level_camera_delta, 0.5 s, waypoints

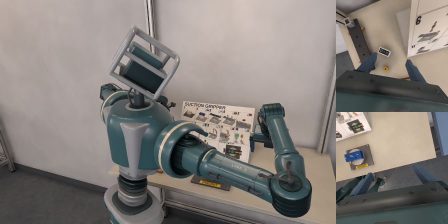R 354 540 836, 17 92 35, 90 0 -43, 110. L -38 701 1378, 12 95 29, 59 16 -79, 79. Base. Camera 1644, -2 39 92, 100 6 0

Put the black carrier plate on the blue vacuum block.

R500501500 L410545627505441473500 B500500500
